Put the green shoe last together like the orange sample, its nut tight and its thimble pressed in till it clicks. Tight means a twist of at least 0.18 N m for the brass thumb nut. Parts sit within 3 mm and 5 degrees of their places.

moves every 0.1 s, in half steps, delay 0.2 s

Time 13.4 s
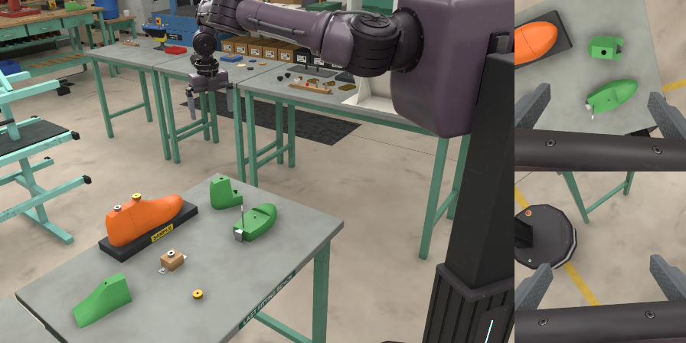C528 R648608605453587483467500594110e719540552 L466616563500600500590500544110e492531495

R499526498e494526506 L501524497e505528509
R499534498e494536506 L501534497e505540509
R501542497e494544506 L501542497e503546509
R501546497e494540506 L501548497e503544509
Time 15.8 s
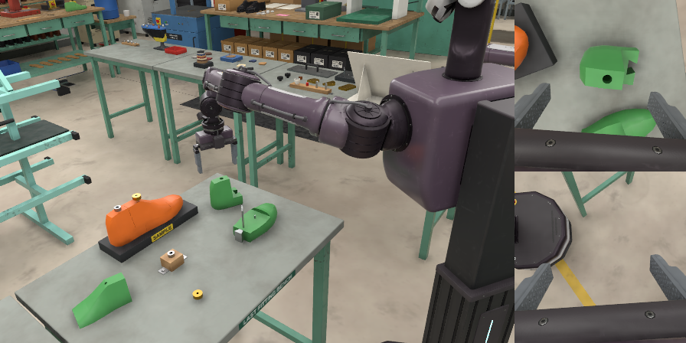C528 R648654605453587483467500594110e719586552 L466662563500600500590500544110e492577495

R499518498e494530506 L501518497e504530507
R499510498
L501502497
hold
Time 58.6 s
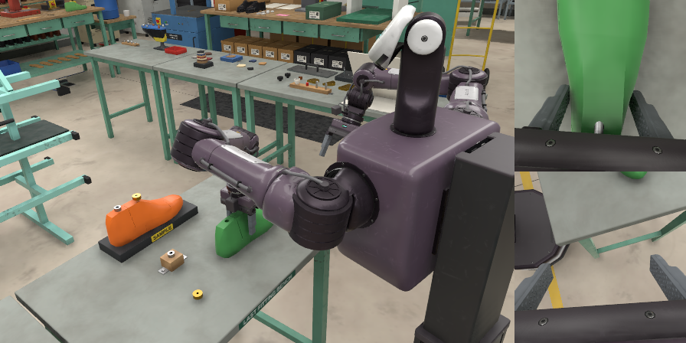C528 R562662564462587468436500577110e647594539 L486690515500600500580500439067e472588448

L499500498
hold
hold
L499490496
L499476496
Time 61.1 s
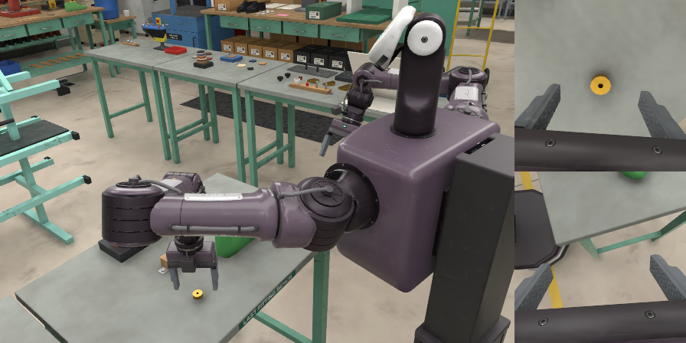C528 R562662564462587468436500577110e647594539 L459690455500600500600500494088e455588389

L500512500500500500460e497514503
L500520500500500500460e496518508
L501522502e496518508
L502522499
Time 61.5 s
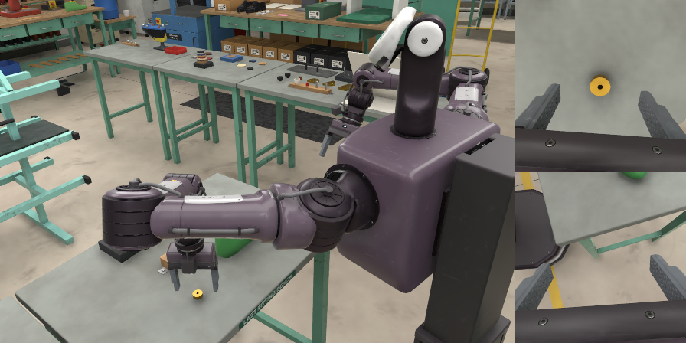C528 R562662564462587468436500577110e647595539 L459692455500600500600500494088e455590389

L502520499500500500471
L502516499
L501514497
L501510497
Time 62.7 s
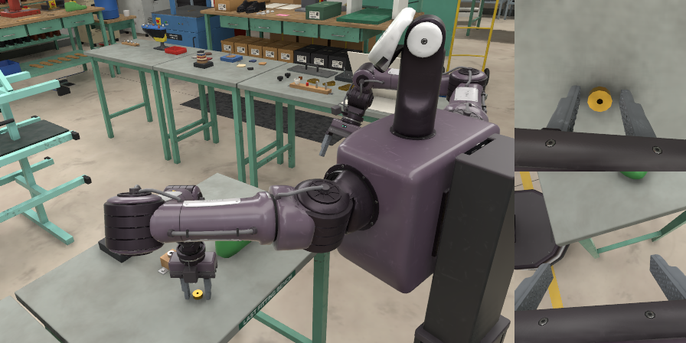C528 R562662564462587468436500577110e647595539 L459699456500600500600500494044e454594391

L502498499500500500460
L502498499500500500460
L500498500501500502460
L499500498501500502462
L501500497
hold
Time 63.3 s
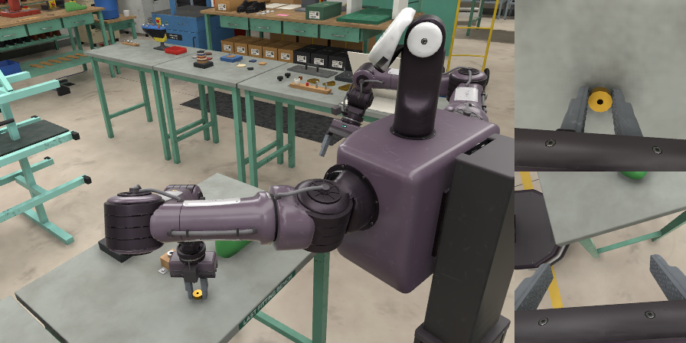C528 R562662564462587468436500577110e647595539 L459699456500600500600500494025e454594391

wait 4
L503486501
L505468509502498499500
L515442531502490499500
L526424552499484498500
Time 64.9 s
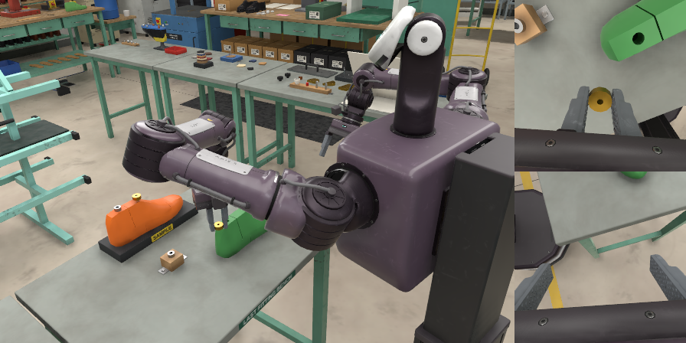C528 R562662564462587468436500577110e647594539 L474665488500600500593500538025e460573418

L540500586502466499500
L537498578502474499500
L528498556502482499500
L518498534503490501500
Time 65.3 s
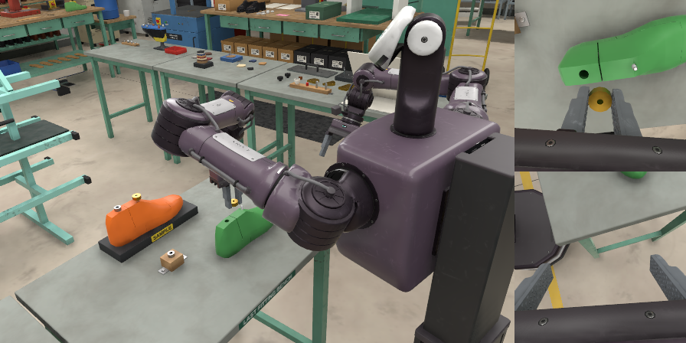C528 R562662565462587468436500577110e647594539 L482662506500600499578501562025e469573438

L506498513
hold
L499498496
hold
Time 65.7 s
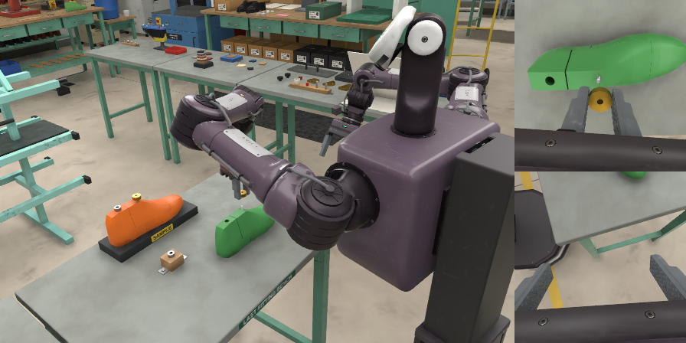C528 R562662564462587468436500577110e647594539 L488662517500600500571500571025e474574446

hold
L499502496
L497504497
L497508497
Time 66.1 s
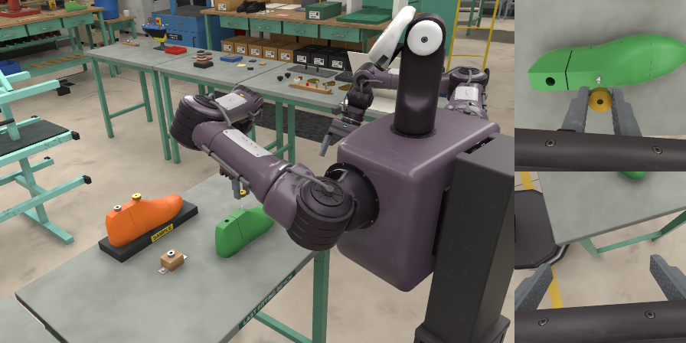C528 R562662564462587468436500577110e647594539 L488662517500600500571500571025e474574446

L499510496
L501510496
L501508496
L501508496
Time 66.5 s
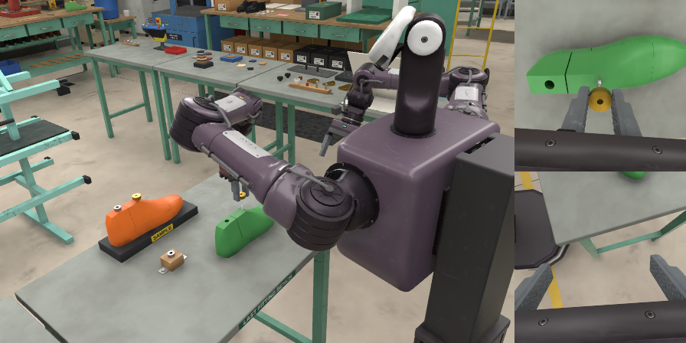C528 R562662564462587468436500577110e647594539 L487664517500600500571500571025e474575446

L501510496
L499510496
L499510496
L499508498
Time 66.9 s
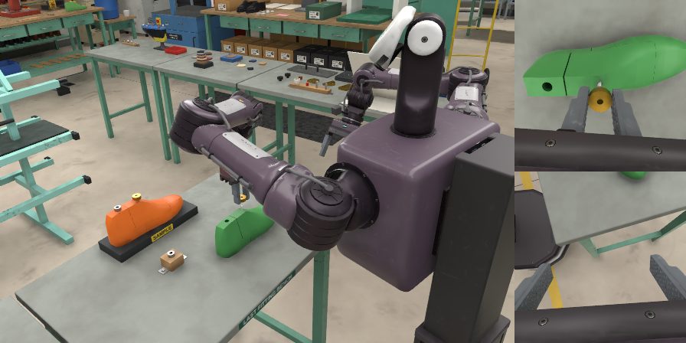C528 R562662564462587468436500577110e647594539 L487666517500600500571500571025e474577446

L501508497
L501510497
L501510496
L501508496
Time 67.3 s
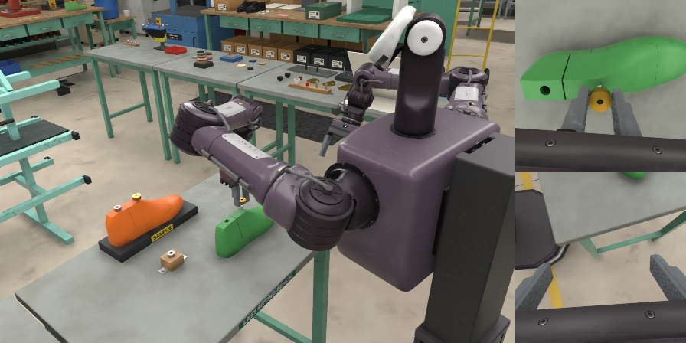C528 R562662564462587468436500577110e647594539 L487669517500600500571500571025e474578447

L501508496
L499510498e507500508
L501510497e507500508
L501504497e504504507
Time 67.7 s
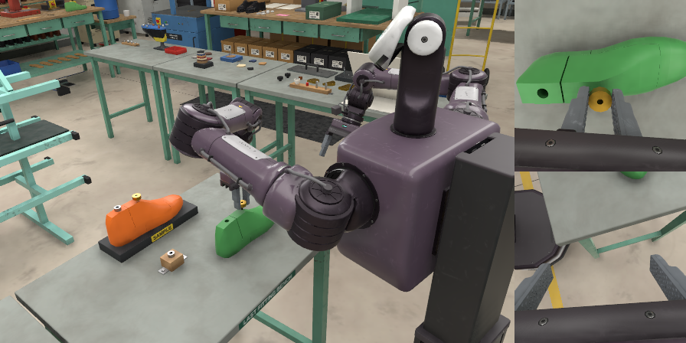C528 R562662564462587468436500577110e647594539 L487671517499600500571500571025e473579447

hold
hold
hold
R489498491 L501498497500548500500
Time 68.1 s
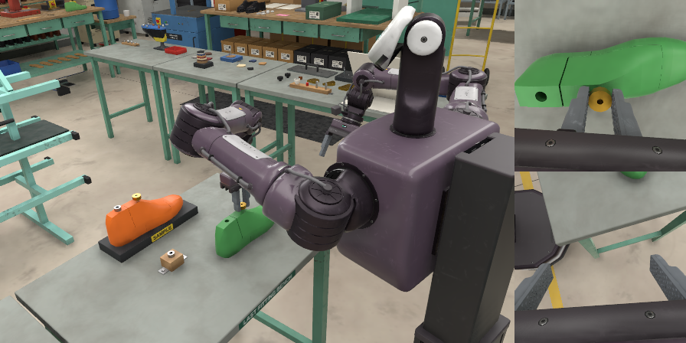C528 R562662564462587468436500577110e647594539 L487672517500600500571500571024e474579447

R471498484500498500500 L501498497500596500500
R445498476500494500500 L503498497500612500500e518474509
R424498469500492500500 L503498497500612500500
R411502463500492500500 L501498497500612500500
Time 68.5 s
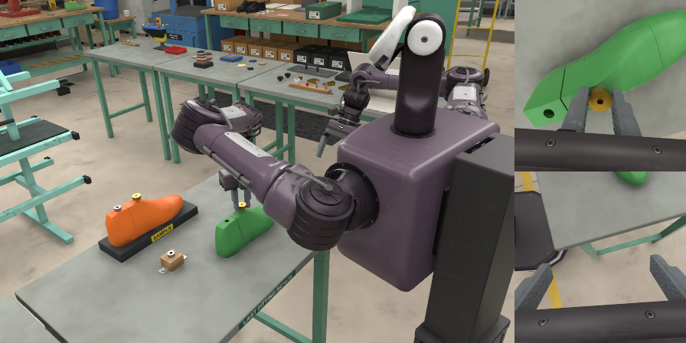C528 R558662563462587467435500576110e645594540 L487672517500600500595500532024e474577447

R408506460500490500500 L501498497500614500500e525474511
R408522460500486500500 L501498497500614500500e520480508
R408542460501484502500 L501498497500614500500e509498508
R406560460501486502500 L501498497500614500500e502506506
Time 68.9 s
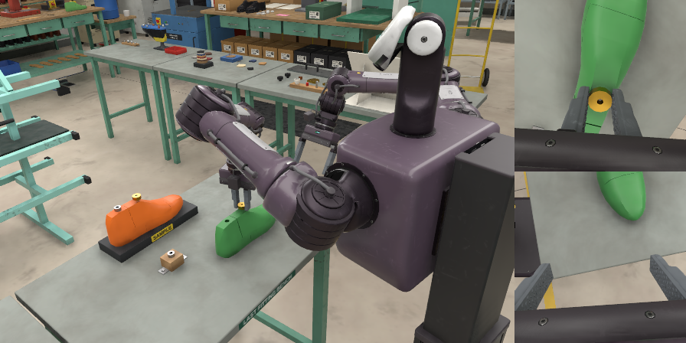C528 R538663555465587464429501571110e631594545 L487672517500600500585500448024e478571448

R406568460503488501500 L501498497500612500500e502504506
R411570463503490501500 L501498497500612500500e502504506
R419568466500494500500 L501498497501614502500e501504504
R440552474500496500500 L501498497500614500500e504504505
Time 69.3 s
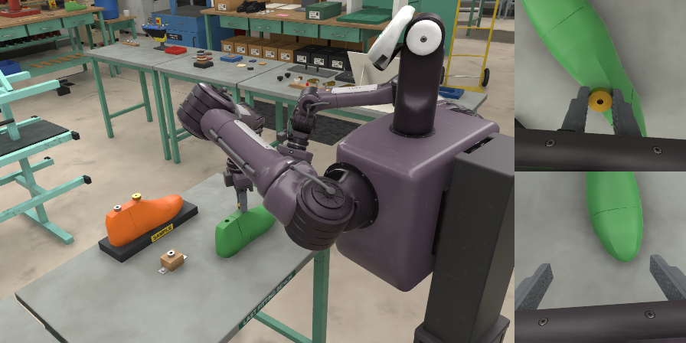C528 R517677547469587461422500562110e610598546 L487672517500600500516500401024e479570448

R464532483 L501498497500614500500e503502503
R483522489 L501498497500612500500e501504502
R492520488501500502500 L501498497500612500500e499508504
R494520487 L501498497500614500500e501504504
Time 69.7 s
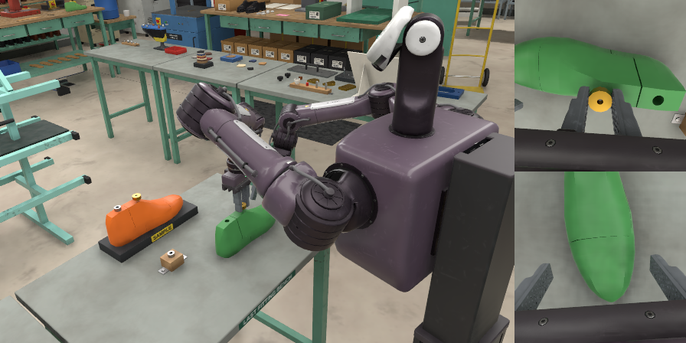C528 R506687542470587460420501560110e595604544 L487672517500600500443500418024e479570448

R494520487 L501498497500614500500e504502505
R496520489 L501498497500614500500e501504504
R494520489 L501498497500614500500e501506504
R495516491 L501498497500612500500e504502505
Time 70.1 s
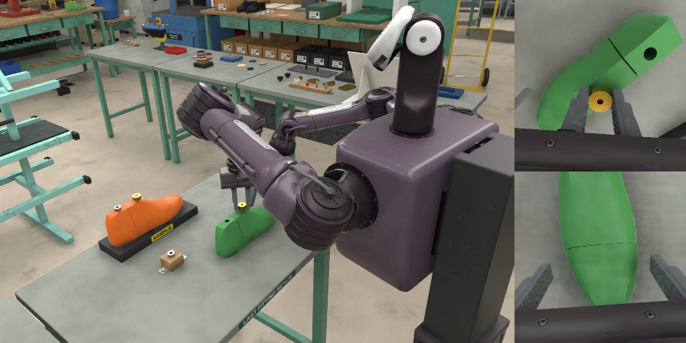C528 R504692540470586459420500560110e593607543 L487672517500600500401500490024e479570448

R497512491 L501498497500614500500e504502505
R500504494 L501498497500614500500e502506506
L501498497500614500500e502506506
L501498497500614500500e506500506
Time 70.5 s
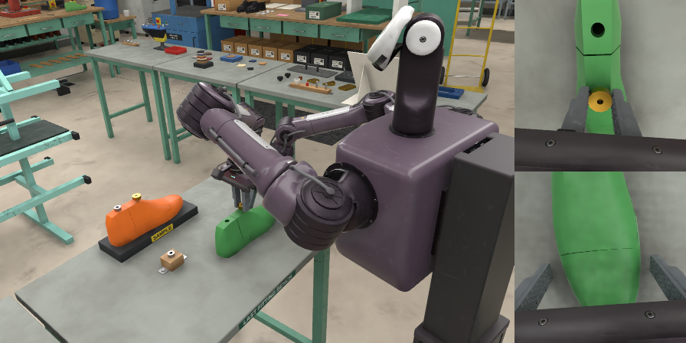C528 R502696538470586460420500560110e591609542 L487673517500600500436500577024e479569448

L501498497500606500500
L501498497500566500500
hold
hold
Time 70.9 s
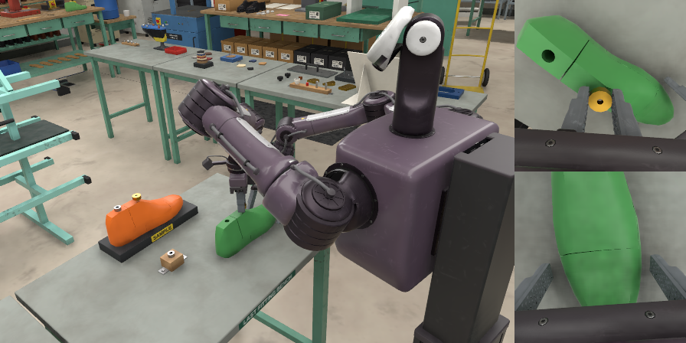C528 R502696538470586460420500560110e591609542 L487673517500600500510500600024e480568448

hold
hold
hold
R501498496
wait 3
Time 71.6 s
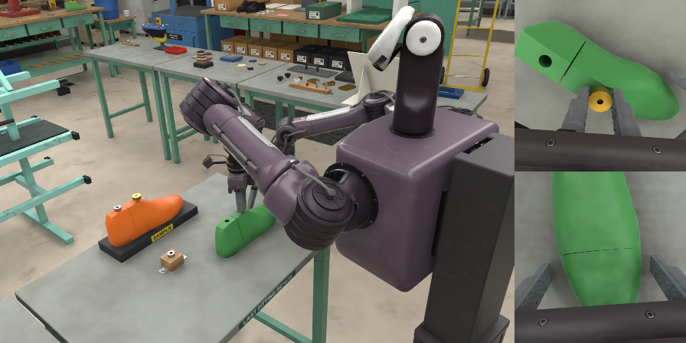C528 R502696538470586460420500560110e591609542 L487673517500600500514500599024e481567448

R501498497500500500474 L501498497500500500515
L501498497500500500509
hold
hold
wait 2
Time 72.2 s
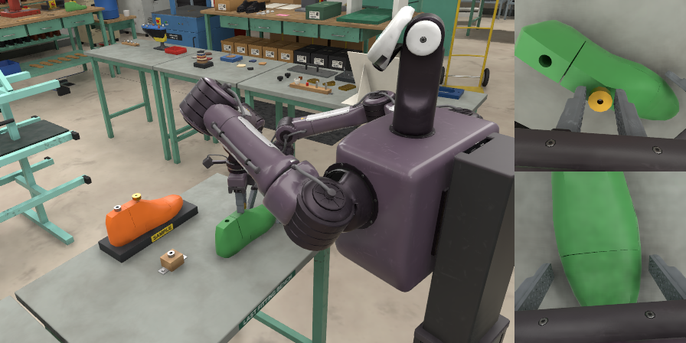C528 R502696538470586460420500560108e591609542 L487673517500600500514500599031e481567448

hold
hold
L501498497500476500500
L501498497500430500500
L501500497500400500500
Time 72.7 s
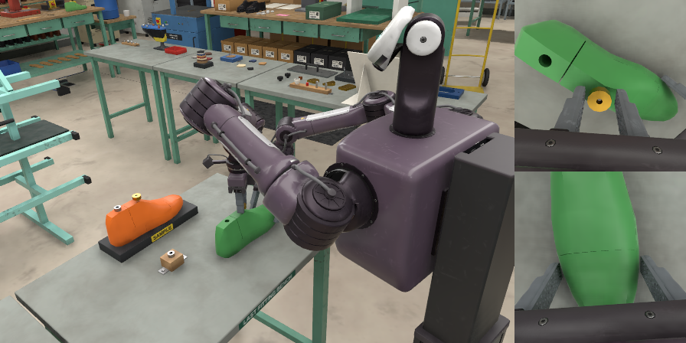C528 R502696538470586460420500560088e591609542 L487673517500600500513500599033e481567448

L501500497500390500500
L501498496500390500500
L501498496500390500500
L501500497500390500500
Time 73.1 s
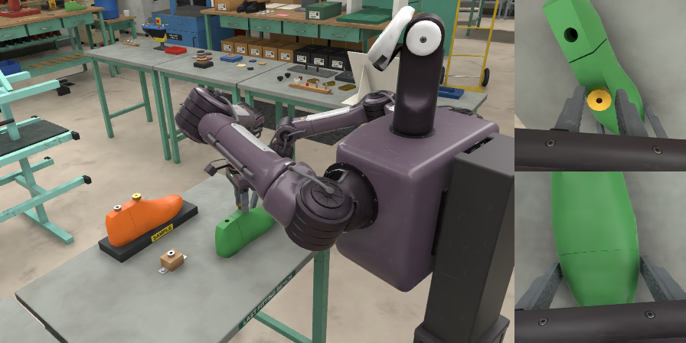C528 R502696538470586460420500560088e591609542 L487673517500600500449500586033e477573448

L501500497500390500500
L501498497501390502500e495522504
L501498497501390502500e502508506
L503498497500390500500e504502505
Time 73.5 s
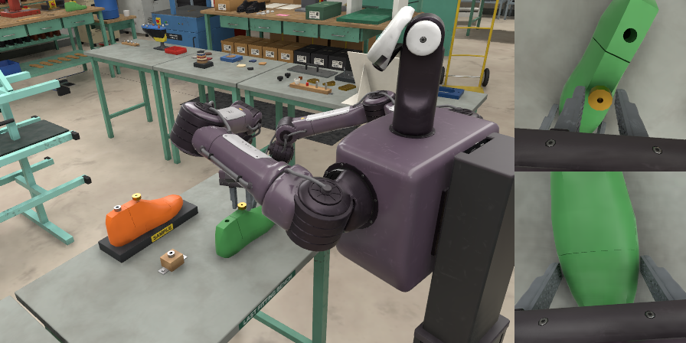C528 R502696538470586460420500560088e591609542 L487673517500600500402501520033e474579447

L501498497500390500500e504504505
L501498497500390500500e504502505
L501500497500390500500e504500505
L501498497500390500500e504500505
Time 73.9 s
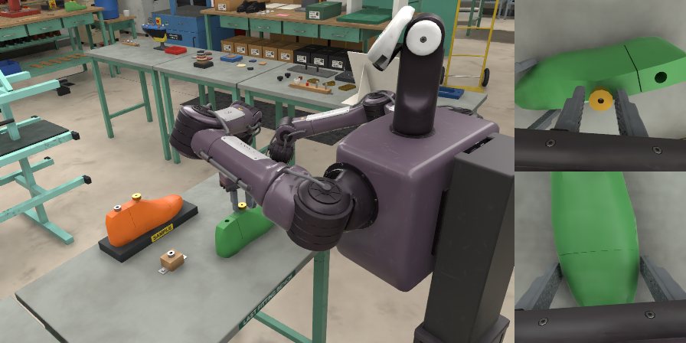C528 R502696538470586460420500560088e591609542 L487672517500600500420500439033e473580447

L501498497500390500500e503502503
L501498497500388500500e504504505
L501500497500388500500e504502505
L501500497500390500500e501506504
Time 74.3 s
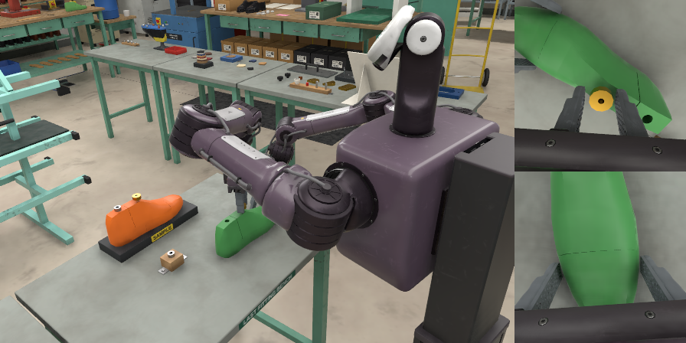C528 R502696538470586460420500560088e591609542 L487672517500600500492500400033e474580447

L501498497500390500500e504504505
L499498496500390500500e504502505
L501498497500390500500e501506504
L501500497500390500500e504502505
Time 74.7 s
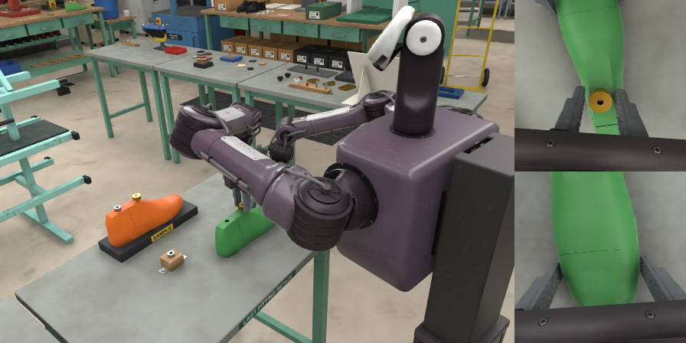C528 R502696538470586460420500560088e591609542 L487673517500600500562500421033e473580447

L501500497500390500500e504502505
L501498497500390500500e504502505
L501498496500388500500
L501498497500414500500e497518503
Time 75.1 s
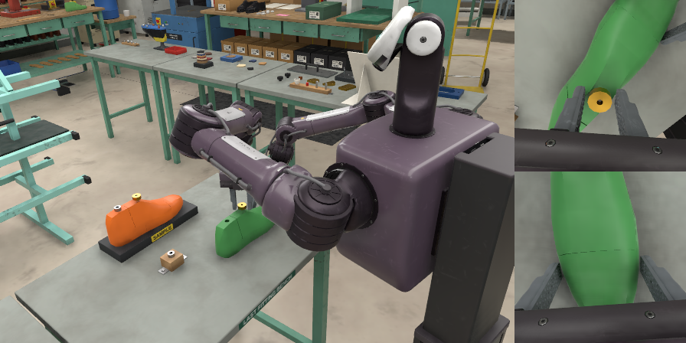C528 R502696538470586460420500560088e591609542 L487673517500600500600500494033e474580447

L499500496500460500500
hold
L501498497
hold
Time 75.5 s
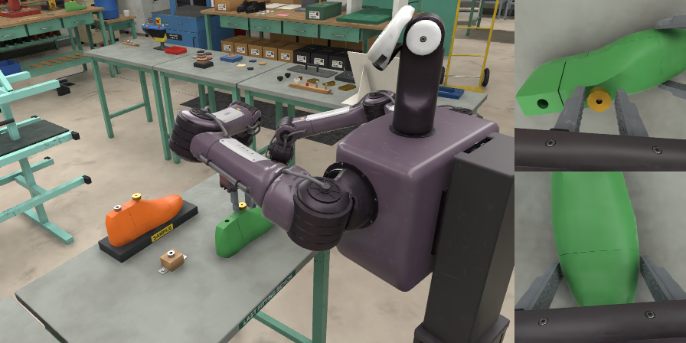C528 R502696538470586460420500560088e591609542 L487673517500600500580500560033e473582447

L501498497500500500467
hold
hold
hold
hold
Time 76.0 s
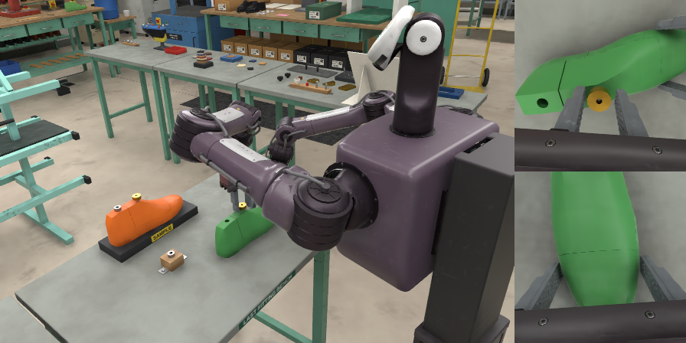C528 R502696538470586460420500560088e591609542 L487673517500600500580500560031e473582447

hold
L501498497502526499500
L501498497502570499500
L501498497500600500500e515476507
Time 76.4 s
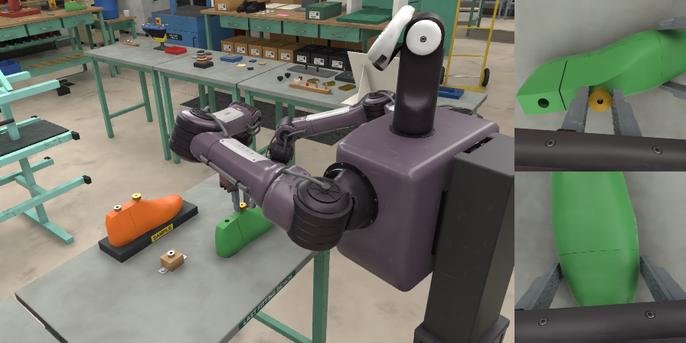C528 R502696538470586460420500560088e591609542 L487673517500600500581500558025e473582447

L501498497500610500500
L501498497500610500500
L501498497500610500500e520474508
L501498497500610500500
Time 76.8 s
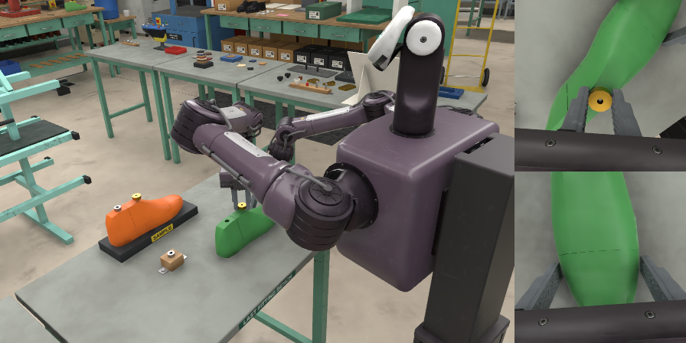C528 R502696538470586460420500560088e591609542 L487673517500600500599500487025e475577447

L501498497500610500500
L501498497500610500500
L501500497500610500500e509494508
L501500497500610500500e501504504
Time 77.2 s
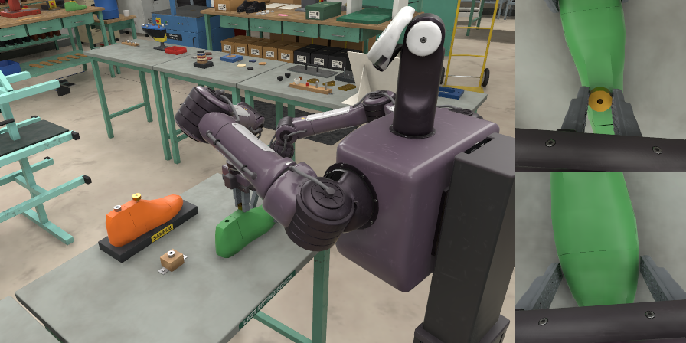C528 R502696538470586460420500560088e591609542 L487673517500600500557500418025e478571448

L501500497500610500500e499508503
L501500497500612500500e499508504
L501500497500610500500e501504504
L501500497500610500500e504502505
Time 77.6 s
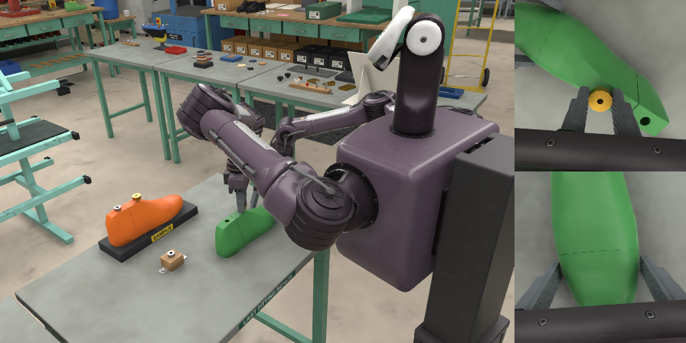C528 R502696538470586460420500560088e591609542 L487673517500600500476500403025e479570448

L501500497500612500500e504504505
L501500497500610500500e501506504
L501500497500610500500e504502505
L501500497500610500500e504502505
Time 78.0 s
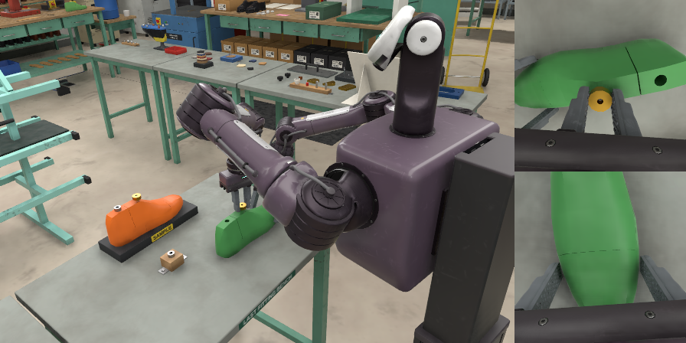C528 R502696538470586460420500560088e591609542 L487673517500600500417500445025e479570448

L502500499500610500500e502506506
L502500499500612500500e499510504
L502500499500612500500e501506504
L502500499500610500500e504504505
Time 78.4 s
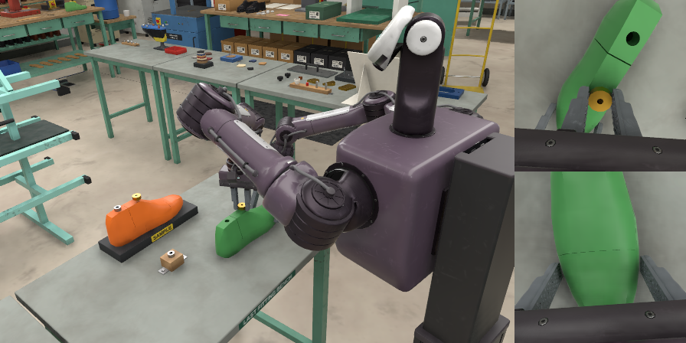C528 R502696538470586460420500560088e591609542 L487673517500600500407500536025e479570448

L504500499500610500500e502506506
L504500499500610500500
L504500499500612500500
L503500497500586500500
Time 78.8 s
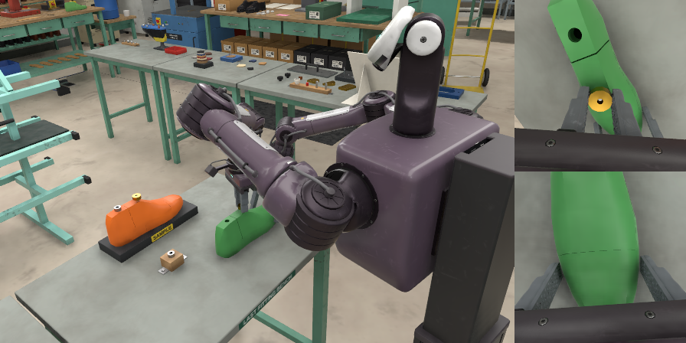C528 R502696538470586460420500560088e591609542 L487673517500600500464500593025e479570448

L503500497500540500500
hold
hold
L503500497500500500514
